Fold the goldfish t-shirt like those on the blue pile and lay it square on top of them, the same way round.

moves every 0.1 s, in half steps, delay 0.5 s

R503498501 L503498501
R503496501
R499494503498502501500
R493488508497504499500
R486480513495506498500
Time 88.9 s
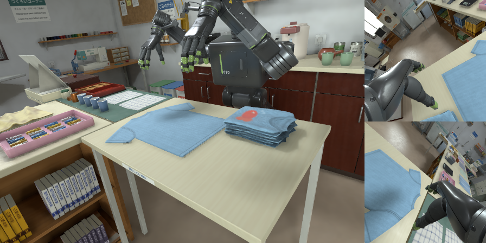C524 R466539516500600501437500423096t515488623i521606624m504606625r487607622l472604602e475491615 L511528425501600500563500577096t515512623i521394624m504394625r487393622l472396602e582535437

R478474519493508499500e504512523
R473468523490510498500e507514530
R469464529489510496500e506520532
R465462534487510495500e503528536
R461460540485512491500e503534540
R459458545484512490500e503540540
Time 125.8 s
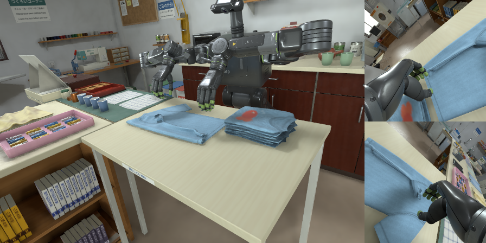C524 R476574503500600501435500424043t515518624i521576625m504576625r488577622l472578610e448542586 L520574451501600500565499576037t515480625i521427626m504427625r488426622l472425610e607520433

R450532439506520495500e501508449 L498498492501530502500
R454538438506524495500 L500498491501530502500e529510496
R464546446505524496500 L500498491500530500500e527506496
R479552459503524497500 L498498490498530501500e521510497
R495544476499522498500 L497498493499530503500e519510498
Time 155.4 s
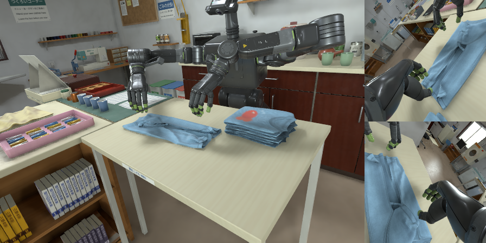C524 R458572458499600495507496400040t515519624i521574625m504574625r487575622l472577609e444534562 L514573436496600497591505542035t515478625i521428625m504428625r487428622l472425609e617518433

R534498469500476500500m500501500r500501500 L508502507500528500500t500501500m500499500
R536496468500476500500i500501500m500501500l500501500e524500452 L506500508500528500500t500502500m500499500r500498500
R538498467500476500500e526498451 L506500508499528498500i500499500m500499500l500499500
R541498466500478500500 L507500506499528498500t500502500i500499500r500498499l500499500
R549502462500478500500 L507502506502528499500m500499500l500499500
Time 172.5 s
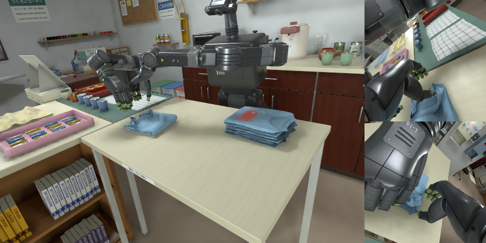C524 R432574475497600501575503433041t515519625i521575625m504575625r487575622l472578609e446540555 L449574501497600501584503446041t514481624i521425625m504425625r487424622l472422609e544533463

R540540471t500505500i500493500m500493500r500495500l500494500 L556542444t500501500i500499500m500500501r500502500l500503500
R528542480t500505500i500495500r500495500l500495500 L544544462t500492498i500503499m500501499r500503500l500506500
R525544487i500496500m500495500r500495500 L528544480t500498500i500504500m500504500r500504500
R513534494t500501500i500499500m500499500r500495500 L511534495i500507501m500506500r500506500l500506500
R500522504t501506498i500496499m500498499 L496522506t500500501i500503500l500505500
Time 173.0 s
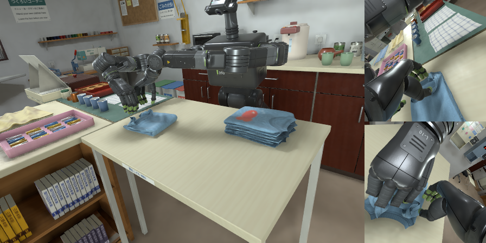C524 R442577468499600500576500435027t515527625i521569625m504569625r487569622l472568610e447541552 L458577489499600499583500444030t515475624i521430625m504429625r487431622l472428610e550534455

R487510515498500501500t500502500i500499500m500498500 L485510516t500498501i500505500m500505500
R477504522t500505499i500497500r500495500l501496500 L479502521t500497501e472498521
R474502525t501510497i500495498m500497499 L475500522t500496500e470494525
R474502525t500499500i501500500m500499500r500501500l501500500 L473498523t500493498i500503499m500503499r500505500l500505500e469500528
R474500525i500502500r500503500 L473498523t501486495i499507497m500505498r500507500l500507500e469504529
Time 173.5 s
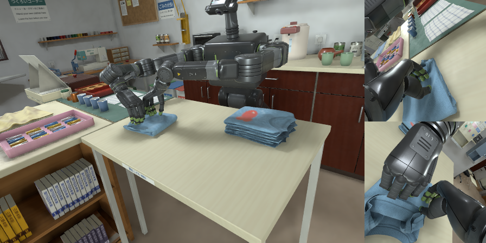C524 R447588464500600500576500435014t515533624i521561625m504562625r487561622l472562610e448548551 L465589482499600500583500444018t515470624i521437626m504437626r487439622l472436610e558541447

R474500525l500503500 L473500523t501488496i499507498
R471500524 L473500523t499504502i500498501m500498501r501497500l501496500
R471500524 L473500523l500495500
R473502523e498494505 L472502521l500495500
R475504522 L474506521
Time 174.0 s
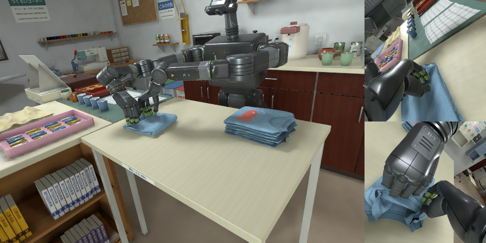C524 R440589470499600499576500435004t516539623i521557624m504559625r487558622l473560610e447549554 L458589488500600499583500444008t515464624i521442625m504441625r487442622l472440610e553541452

R478504519 L479504521i500499500
R480504518 L480504520
R481498517 L481500517
R482492515 L483494516
R489476509 L488478512
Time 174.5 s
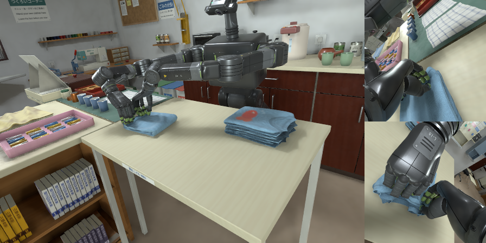C524 R432591476500600499576500435010t515534624i521560625m504560625r487560622l473562610e446549557 L450590493500600500583500444009t515465625i521441625m504441625r488441622l472439610e545542460

R495458504t500497500i500503500m500503500r500503500l500503500 L495462509t500502500i500498501m500498500r500498500l501497500
R509444496 L511446499t500503499i500497500m500497499r500496500l501496500
R526438484t500497500m500503500r500503500l500503500 L528436489t500502500i500498500m500498500r500498500l500498500e515462475
R550442466t500493500i500506500m500506500r500506500l500506500 L542440476t500506500i500494500m500494500r500494500l500494500
R571452448t500496500i500503500m500503500r500503500l500503500e509478472 L554454469t501503500i500498500m500498500r500498500l500498500
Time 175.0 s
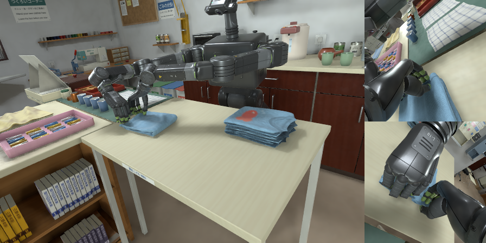C524 R426591480500600499576500434010t515534624i521560625m504560625r487560622l473562610e445548559 L444591498500600500583500444010t515466625i521441625m504441626r488440622l472439610e540543468

R582470438t500492500i500508500m500507500r500507500l500508500e513484466 L570472455t501507500i500493500m500493500r500493500l500493499
R583484440t500498500i500503500m500502500r500502500l500503500e514494463 L580488444t500501500i500499500m500499500r500499500l500499499
R582498443t500493500i500507500m500507500r500507500l500507500e514504463 L583500440t500506500i500494500m500494500r500494500l500494500
R580506444t500497500i500502500m500503500r500503500l500502500e516506462 L580506444t500502500i500499500m500499500r500498499l500499500
R575512448t500492500i500507500m500508500r500508500l500507500e517508461 L574512451t500507500i500493500m500493500r500493499l500493500
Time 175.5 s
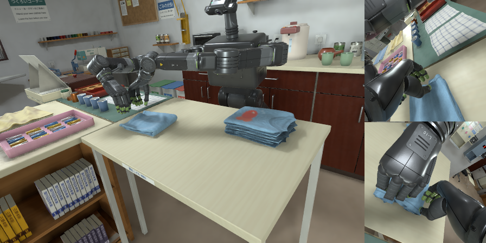C524 R432577476499600499576500435021t515529624i521565625m504565625r487566622l473568610e446543556 L449577496499600499583500444019t514470625i521436626m504436625r488436622l472433610e543535464

R565514455t500491500i500509500m500509500r500509500l500508499e518508463 L566512457t500511500i500489500m500489500r500489500l500490500
R550514466 L553512467l500490500
R535510475m500504500 L538510476
R518504487 L519504489l500498500
L508500498
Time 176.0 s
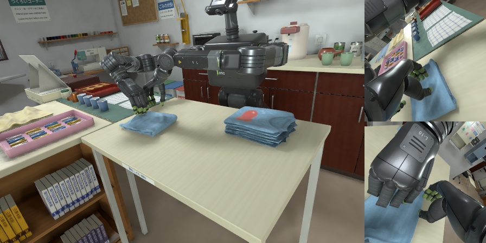C524 R453576460499600500576500435035t515522624i521572625m504572625r487573622l473575610e449541547 L469576481499600499583501444030t515476625i521431626m504431625r488430622l472428609e561534445

L503498501
hold
hold
hold
R505502498501500502500t500501500i500499500m500499500r500499500 L504500500501500502500t500499500i500501500m500501500r500501500l500501500
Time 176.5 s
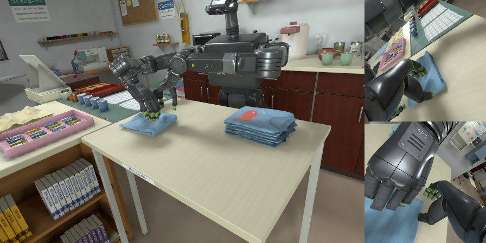C524 R463579452499600500576500435052t515513624i521581625m504580625r487581622l472582609e452543541 L479579475499600500583500444052t515487625i521420626m504420625r488419622l472417609e573536438

R508508494504500505500t500503500i500497500m500497500r500497500l500498500 L509504500502502505500t500497500i500503500m500503500r500503500l500502500
R514514492505500506500t500505500i500498500m500499500 L513510499506502508500t500494500m500501500
R517518488506500508500t501510499i500496500m500498499r500496500l500496500 L514516498507502510500t500498500m500502500
R515522489509500509500t500502500m500497500 L514520498508502512500t500496500i500502500r500502500l500503500
R510524493509500509500t500505500i500497500r500497500l500497500 L512522501508502512500t501491498i500506499m500504499r500503500l500504500
R507526497506500508500t499498501m500499501 L509526500508502512500t500500499i500501500m500501500
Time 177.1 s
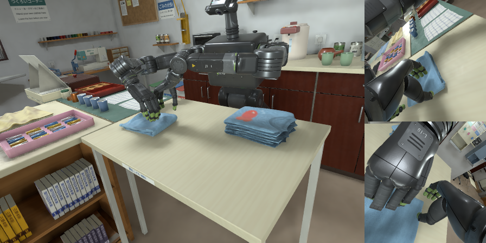C524 R463579452499600500576501435051t515514624i521580625m504580625r487581622l472582609e452543541 L479579474499600500583501444051t515486625i521420626m504420625r488420622l472418609e573536438

R506526499505500506500t500502500 L504528500507502510500t500493499i500504500m500503500e517532494
R504528500t501510498i500494499m500497499 L504530500505502506500t499503501i500500501e510526498
R503526501501500502500t500499500i500499501m500498500 L503528501e504520500
R501522502i500500501 L501524502i500499500
R501516502 L502520504t500502500
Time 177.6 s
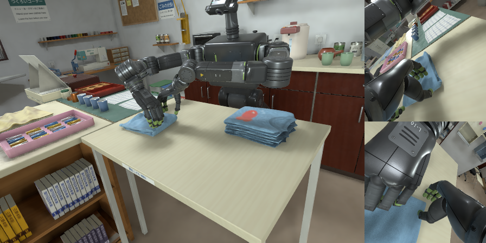C524 R465585450491599507575511435040t515521624i521576625m504576625r487576622l472578609e455543536 L482585474489599506581513443038t516478624i521426625m504424625r488424622l472422609e579543435

R501512502 L502516504
R501510502 L503512501
R501508502 L503508501
R501504502 L503506501
hold
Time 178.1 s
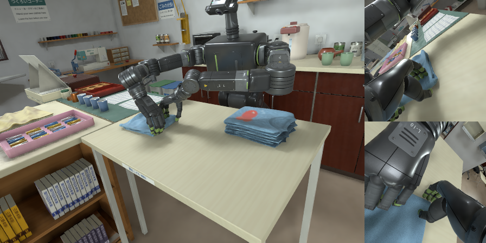C524 R466593449489599509575514435038t515521624i521574626m504574625r487575622l472577609e456546535 L482592474485598510580518442039t515480624i521426626m504426625r488425622l472423609e582549434

hold
R499500503501500502500t500501500i500498500m500499500r500496500l500496500 L501504502501500502500i500501500r500504500l500504500
Rt500506499i500496499m500498499r500493500l500493500 L500504504t501495500i500504500m500501500r500507500l500506500
R498502505502500504500t501513498i500492499m500496499 L498504505503500503500t501487498i500507499m500503500
R496500506503500503500t501513497i500492498m500496499r500495500l500495500 L496504506t501485497i500507498m500503499l500503500
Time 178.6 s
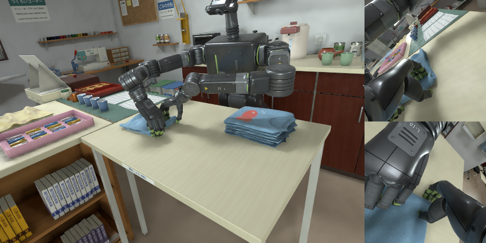C524 R466595449489599509575514435039t515520624i521574626m504574626r487575622l472577609e456547535 L482594474485598510580518443039t515480624i521426626m504426625r488425622l472423609e582551434

R496500506503500503500t502517496i500491498m500495499 L497502503503500503500t501481496i500510498m500506499r500503500l500503500
R498498505502500504500t501517495i500490498m500494499r500497500l500497500 L497500503502500504500t501484496i500511498m500506499r500503500l500504500
R500498504502500504500t501514496m500494499r500497500l500497500 L500500504502500504500m500505499r500503500
R500498504t501511497i500493499m500495500r500496500l500496500 L498500505502502504500t501491497i499509498m500506499r500504500l500505500
R499498503502500504500t501510497i500492498m500495499r500496500l500496500 L497500503503500503500t501492497i499508498r500504500
R497498503502500504500t501510497m500495499r500496500l500496500 L498500505503500503500i500508498m500505500r500504500l501504500
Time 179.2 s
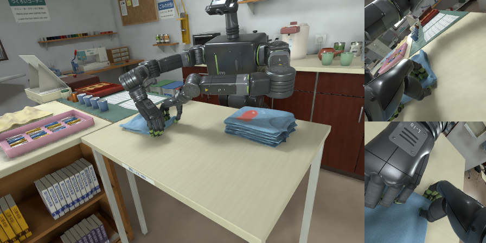C524 R465595450487599510574516435025t516529623i521567625m504571625r487568622l472570609e456547535 L482595475483598511580520443026t516471623i521431625m504429625r488431622l472429609e582553434

R498498505t501511497i499491498m500495499r500496500l500497500 L498500505t501492497i500509498r500503500l501503500
R498498505501500502500t501511496m500495499l500497500e499492498 L498500505501500502500t501491497m501504499r500503500
Rt501512496i499490497 L497500503501500502500i499509497l500502500
Ri500489497m501494499r500497499l501498500 Lt501490497i500510497m500504499r500503499l500502500
Rt501513496l501498500 L501500502t501489496
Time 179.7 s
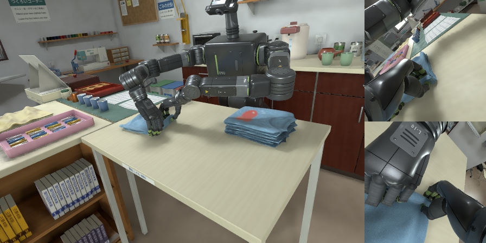C524 R464595451484598512574520436009t516539621i521562624m504565624r487563622l472565609e456546535 L480595476480597514579524443007t516459620i520438624m504436623r488436622l472435609e583555434

Rt501513495 Li500510497m500504499
Rt501515494i499488496m500494498r500498500l500498500 Lm500505499r500502500l500501500
Rr500497500 Lt501489496i499511497l500501500
R499500503 Lr500502500
Rl500499500 Lt501488496r500502500l500501500
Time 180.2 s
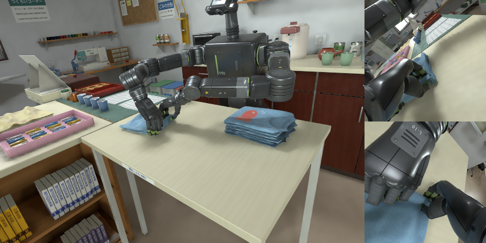C524 R464595451483598513574521436007t516539622i521561625m504562625r487559622l472561609e456545535 L480595476478596515578527444005t516459621i521439624m504438624r488440622l473439609e583556434

Rm500494498 Lt501487495i499511496m501505498r500503500l500502500
Rt501515494i500487496
Li500512496
Rl500499500 Li500512496r500502499
Rt501516494
Lt501486495
hold
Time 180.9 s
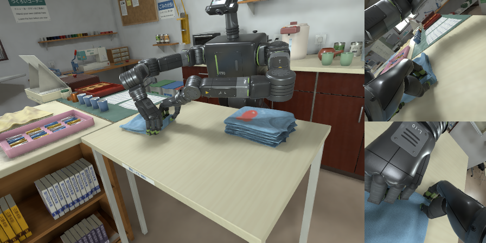C524 R463595452483598513574521436006t517539622i521561625m504561625r487556622l472558609e456545535 L480594476478596515578527444005t516459621i520439625m504440624r488442622l473442609e583555434

Ri499487496m500493498r500498500
hold
Lr500502499l500501500
R501498502t501517493i499486495m501493497l500499500 Lm500506498
R501488502 L502490504498500496500
R501476502499500498500 L502478504498500495500i499513496r500502500
R499460503497500497500 L501460502494502492500e485460500
R499448503496500495500r501499500 L501448502493500490500t501486494r500502500
R501442502493498494500 L501442502491500489500t501485494
R504444498493498494500 L503446503493500490500r500502499l500501500
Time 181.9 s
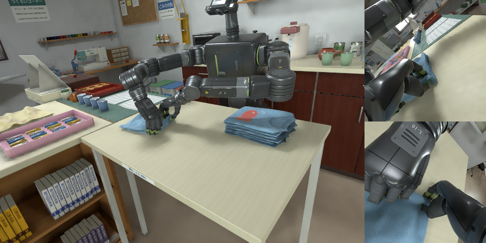C524 R463595452483598513574521436006t517539623i521560626m504560626r487555622l472556609e456545535 L480594476478596515578526444004t517459622i521439625m504440625r487443622l473443609e583555434

R505446498494500492500 L504444498493500490500
R507446497494500492500 L507444497493500490500i500513495m500506498
R507446497493500490500 L509442496491500491500
R508446494493500490500e506478495 L511444495492500493500r501502500e493454508
R512446492494500492500 L511446495494500492500t501484494
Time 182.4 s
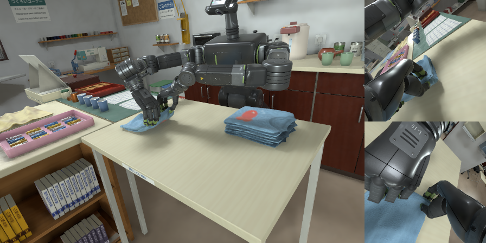C524 R463583452487599509575516436006t517539623i521560626m504560625r488554622l472556609e455541536 L480583476487599509580516442004t516459622i521440625m504441624r487443622l473443609e579546435

R516444491492500493500 L513448494493500490500
R516450491494500492500 L515452493494500492500
R514454492494500492500 L514454492494500492500r500503499
R513464494495500494500i499486495 L515462493495500494500l500501500
R509472496 L511470495496500495500
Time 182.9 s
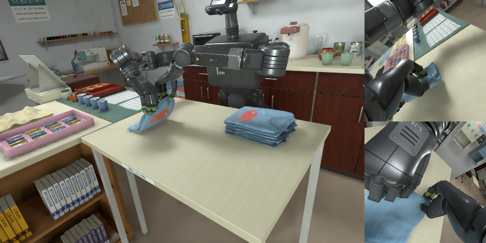C524 R465570450495600503576506435006t517539623i521560626m504560625r488554622l472556609e456537536 L482569474495600503581506442004t516460622i522441625m504441625r487444622l473444609e577534436

R505484498499500498500 L508486498
L504492500
L503498501
hold
hold
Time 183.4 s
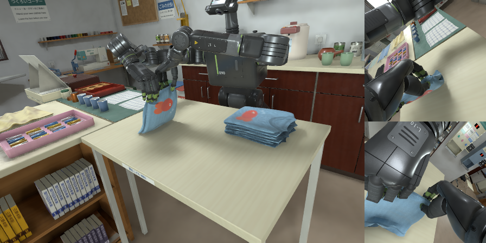C524 R468558447502600498576497435005t517539623i521560626m504560625r488554622l472556609e457533534 L485558472502600498581497441004t516460623i522441625m504441625r487445623l472444609e576526438

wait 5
R503496503 L503496501
R507486501497500499500 L509486500
R513474499 L515472500497500499500
R521462497497502497500 L521460497497500497500e508474503
R527454496497502497500 L524454495496500495500e509470505
R528452498496500495500 L528452494496500495500t501483493e512472503
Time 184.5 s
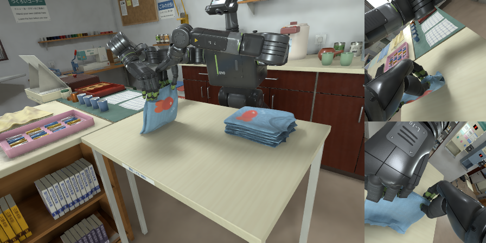C524 R468557447502600498576497435005t517539623i521560626m504560625r488554622l472556609e458532533 L486557472502600497581496442004t516460623i522441625m504441625r487445622l472445609e576525438

R530452497498500495500e511478491 L529452491498502495500e512474503
R529456496498500495500e513476490 L531454490498502495500
R530452493496500495500 L533452491497500497500
R532454492496502495500 L536454492497500497500
R533454491497502497500 L535458491498502495500
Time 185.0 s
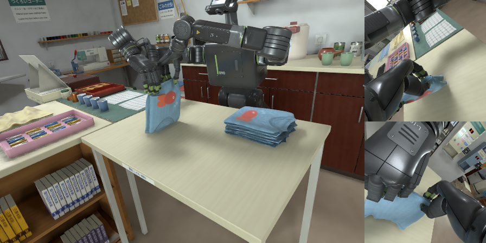C524 R473549446504600495575494435005t517539623i521560626m504560625r488554622l472556609e459528533 L490549471505600495581493442004t516460623i522441625m504441625r487445622l472445609e578518439

R535456491497502497500 L534456489498502495500
R537458490496500495500 L537458490496500495500i499513496
R535460491496502495500 L537458490496500495500
R532464494497502497500 L533462491496502495500m500506498
R527472496498502496500 L528472494i499514495
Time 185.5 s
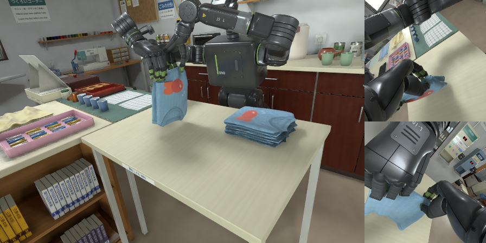C524 R480538444508599492575489435005t517539623i521560626m504560625r488554622l472556609e461524531 L498538468508599492580489441004t517460623i522441625m504441625r487445622l472445609e582513439

R519480498498500496500 L521480497498500496500
R513490499 L513490499t501482493m501506498r500503499l500501500
R504494500 L503494501
hold
Lm500507497
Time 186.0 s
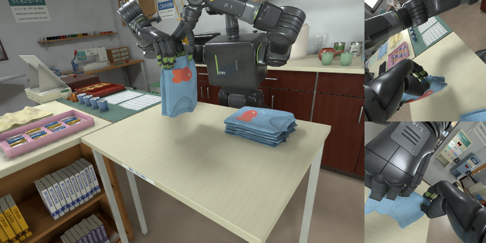C524 R489528441511599489573484434005t517539623i521560626m504560625r488554622l472556609e465519528 L507528465512599489579484441004t517460623i522441626m504441625r487445622l472445609e587508440

Lt501481492
hold
Li498514495
R500498504
hold
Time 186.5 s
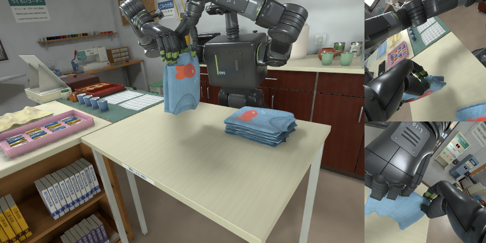C524 R491525440513599489573483434005t517539623i521560626m504560625r488554622l472556609e467518527 L510525464513598488579482441003t517460623i522441626m504442625r487445622l472446609e588507440

hold
Lr500503499
hold
hold
hold
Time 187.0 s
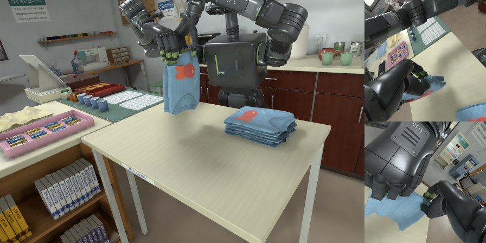C524 R491525440513599489573483434005t517539623i521560626m504560625r488554622l472556609e467518527 L510525464513598488579482441003t516460623i521441626m504442625r487446622l472446609e588507440

hold
hold
hold
hold
hold
